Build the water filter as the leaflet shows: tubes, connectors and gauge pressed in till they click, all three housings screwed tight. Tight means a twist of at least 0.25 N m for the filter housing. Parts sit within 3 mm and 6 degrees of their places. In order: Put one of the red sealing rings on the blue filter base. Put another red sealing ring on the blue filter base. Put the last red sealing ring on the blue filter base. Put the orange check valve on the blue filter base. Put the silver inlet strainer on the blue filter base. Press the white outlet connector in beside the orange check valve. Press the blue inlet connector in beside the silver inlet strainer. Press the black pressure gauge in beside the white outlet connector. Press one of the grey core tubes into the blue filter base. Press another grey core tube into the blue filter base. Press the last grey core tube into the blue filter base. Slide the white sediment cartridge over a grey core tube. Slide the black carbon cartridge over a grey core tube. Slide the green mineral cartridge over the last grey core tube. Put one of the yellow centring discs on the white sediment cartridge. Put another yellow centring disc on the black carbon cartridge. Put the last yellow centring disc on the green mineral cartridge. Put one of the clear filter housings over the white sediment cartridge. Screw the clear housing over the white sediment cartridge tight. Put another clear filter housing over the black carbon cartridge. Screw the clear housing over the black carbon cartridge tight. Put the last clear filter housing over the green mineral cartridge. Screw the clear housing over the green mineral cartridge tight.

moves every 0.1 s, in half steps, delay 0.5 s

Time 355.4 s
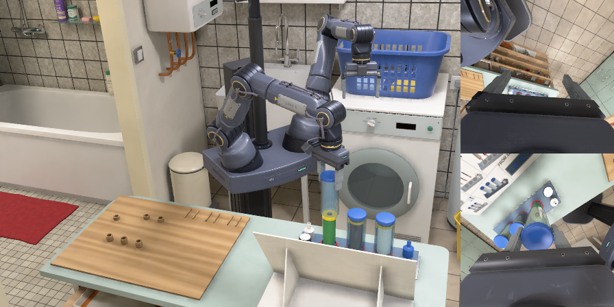C528 R563718602500600500440500580057e506649655 L610697718498598480599500489110e594652806

R497518501500496500500
R497518501500492500500
R497516501500482500500
R497514501500472500500
R499514502500466500500
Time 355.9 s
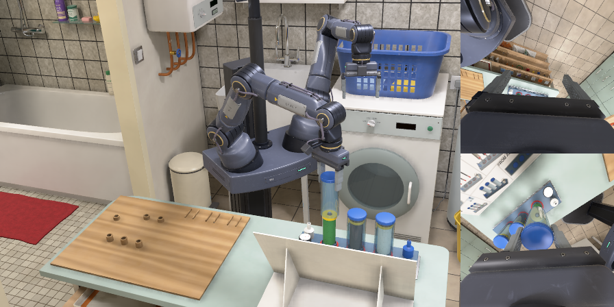C528 R563719602500600500440500580057e506649655 L610697718498598480599500489110e594652806

R499516502498464499500
R497518501498462499500
R496518502500462500500
R498518503500464500500
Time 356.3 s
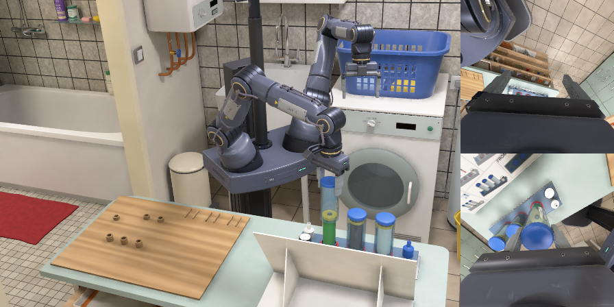C528 R563723602500600500434500575057e506650654 L610697718498598480599500489110e594652806

R499520502500462500500
R497520501500462500500
R497518501500462500500
R497518501501462498500
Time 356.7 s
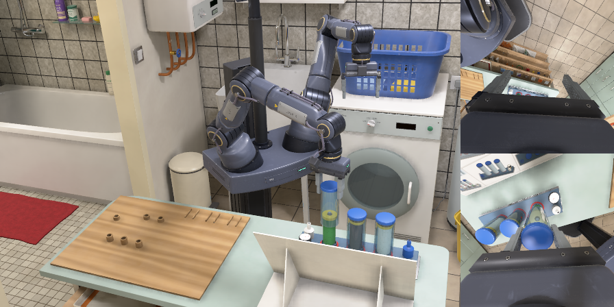C528 R563727602500600499416500554057e505651652 L610697718498598480599500489110e594652806

R499518502501464498500
R497518501500464500500
R499518502500464500500
R499520502500462500500
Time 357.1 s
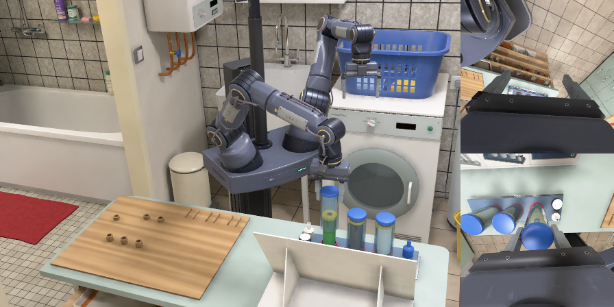C528 R563732602500600500404500528057e504652650 L610697718498598480599500489110e594652806

R497518501498462499500
R497516501498468499500
R497514501500472500500
R497516501500482500500
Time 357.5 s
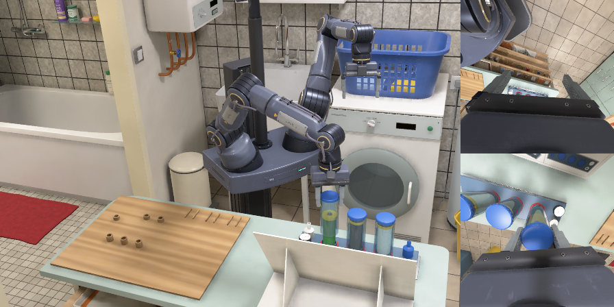C528 R563737602500600500400500496057e503655647 L610697718498598480599500489110e594652806

R497518501500490500500
R498520503
R499520502
hold
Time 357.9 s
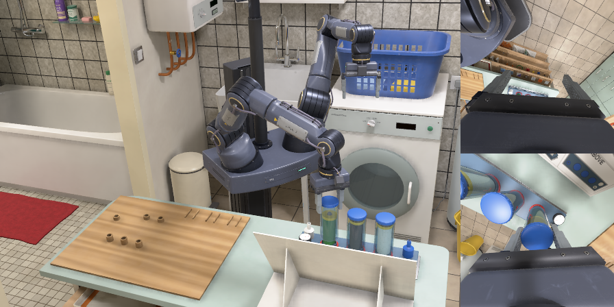C528 R563741602500600500405500470057e503657645 L610697718498598480599500489110e594652806

R497502501
hold
hold
R496502499500544500500e512494511
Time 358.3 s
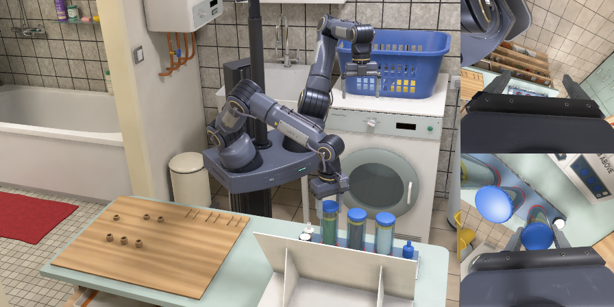C528 R563745602500600500407500463057e503658643 L610697718498598480599500489110e594652806

R496502499500588500500
R497502501500600500500
R497502501500602500500
R497502501500606500500
R496502499500606500500
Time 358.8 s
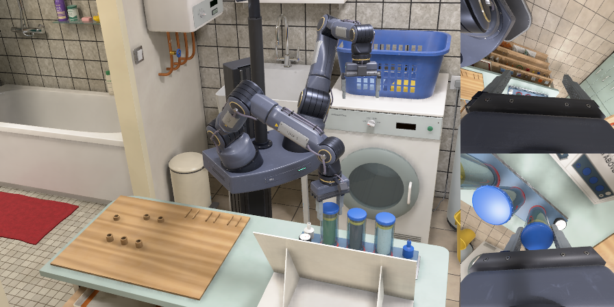C528 R563747602500600500405500468057e504658644 L610697718498598480599500489110e594652805

R497502501500604500500
R498502499500604500500
R498502499500602500500
R498502499500604500500
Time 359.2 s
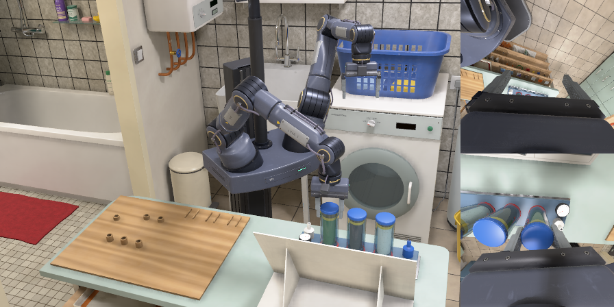C528 R563747602500600500405500532057e507656647 L610697718498598480599500489110e594652805

R498502499500604500500e529496522
R500502500500604500500
R498502499500604500500
R498502499500604500500
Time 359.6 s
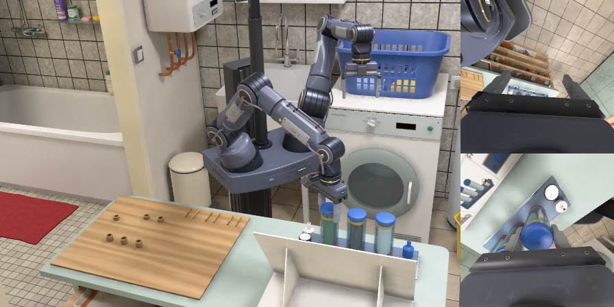C528 R563747602500600500465500594057e512655651 L610697718498598480599500489110e594652805

R498504499500604500500
R498504499500604500500
R498502499500602500500
R498502499500602500500
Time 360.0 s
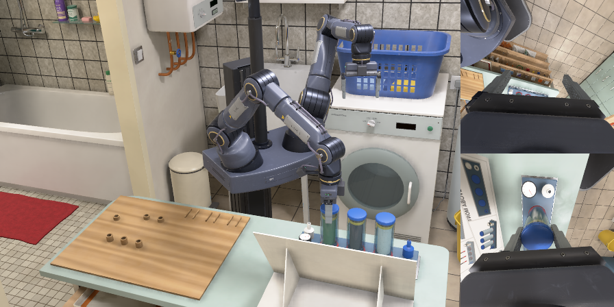C528 R563747602500600500531500595057e517654655 L610697718498598480599500489110e594652805

R497502498500606500500e532508521
R497502498500606500500
R497502498500604500500
R497502498500606500500
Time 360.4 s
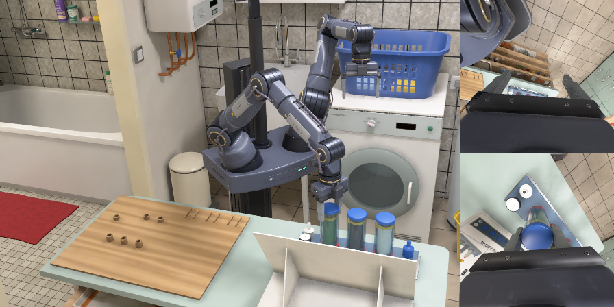C528 R563747602500600500589500545057e522654659 L610697719498598480599500489110e594652805

R497502498500606500500
R497502498500604500500
R497504498500602500500
R497504498500602500500e533520519
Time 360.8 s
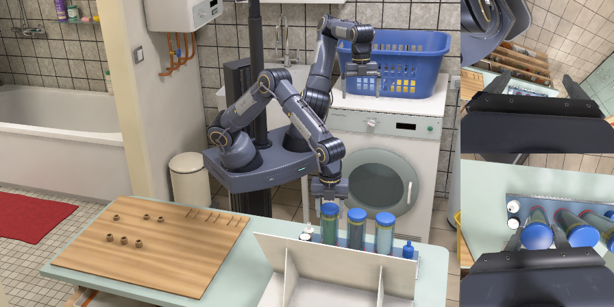C528 R563747602500600500595500470057e527655663 L610697719498598480599500489110e594652805

R497504498500602500500
R496504499499604502500
R496504499500606500500
R496504499500606500500
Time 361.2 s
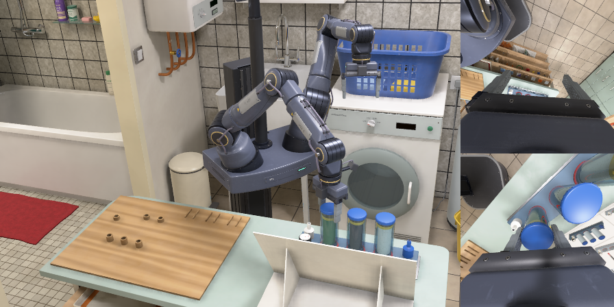C528 R563747602500600500546500411057e533657667 L610697719498598480599500489110e594652805

R496504499500604500500
R497504501500594500500
R497504501500560500500
R497504501500522500500
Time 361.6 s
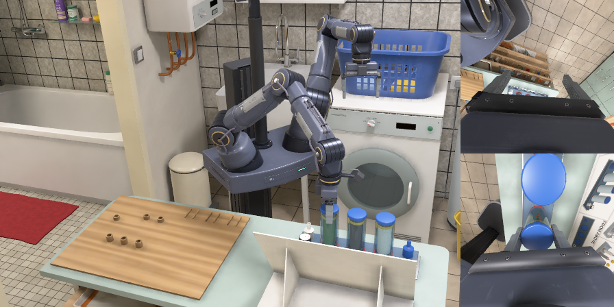C528 R563747602500600500471500404057e539661671 L610697719498598480599500489110e594652805

hold
R497504501500502500500
hold
R497504501500500500514
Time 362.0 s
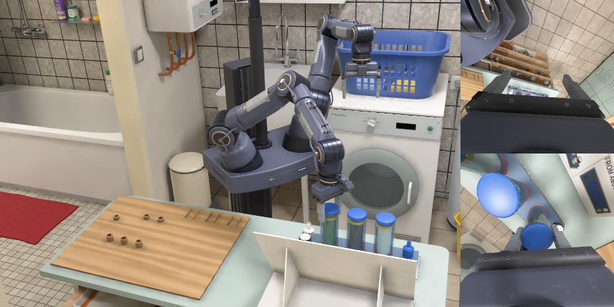C528 R563747602500600500413500451057e543664674 L610697718498598480599500489110e594652805

R497504501500500500513
hold
hold
R497498501500494500500
R496498502500456500500
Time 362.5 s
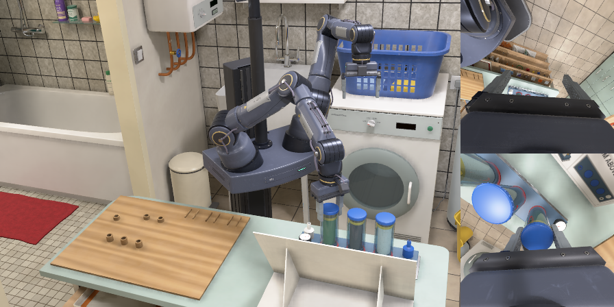C528 R563747602500600500409500459057e544665674 L610697718498598480599500489110e594652805

R497498501500414500500e487488491
R497498501500398500500
R497498501500396500500
R497498501500394500500
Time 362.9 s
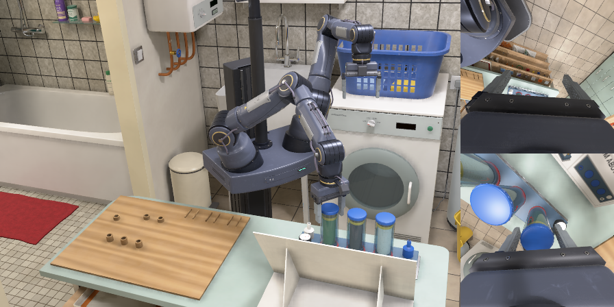C528 R563748601500600500409500459070e544665674 L610697718498598480599500489110e594652805

R497498501500396500500
R497498501500394500500
R497498501500396500500
R497498501500394500500
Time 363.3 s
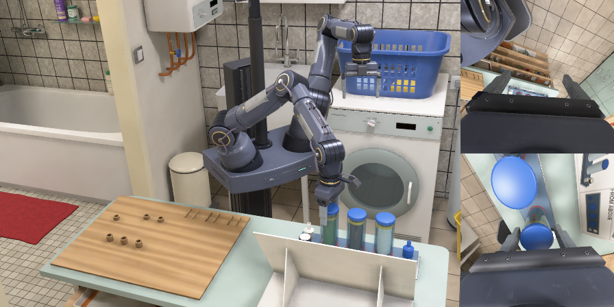C528 R563748601500600500451500413070e541663672 L610697718498598480599500489110e594652806

R499498502501396498500e477492484
R497498501500396500500
R497498501500396500500
R496498502500394500500
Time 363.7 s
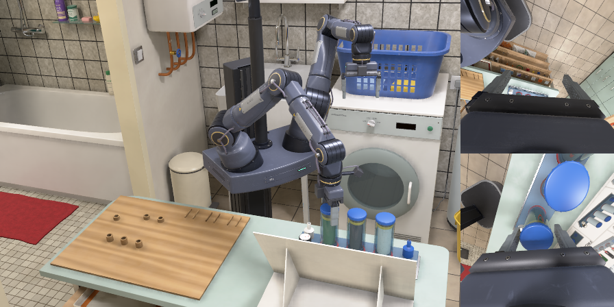C528 R563748601500600500529500404070e535659668 L610697718498598480599500489110e594652806

R497498501500394500500
R499500502500396500500
R497498501500396500500
R497498501500396500500
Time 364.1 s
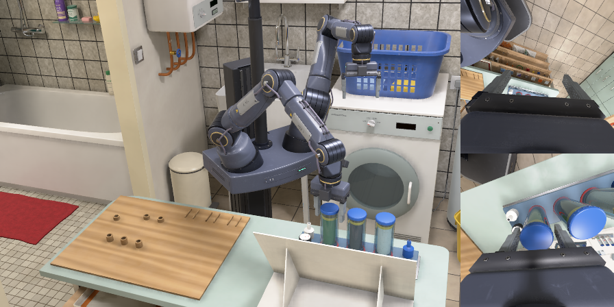C528 R563748601500600500593500464070e528656663 L610697718498598480599500489110e594652806

R497498501500396500500
R497500501500396500500e482500483
R499500502500396500500
R499498502500394500500
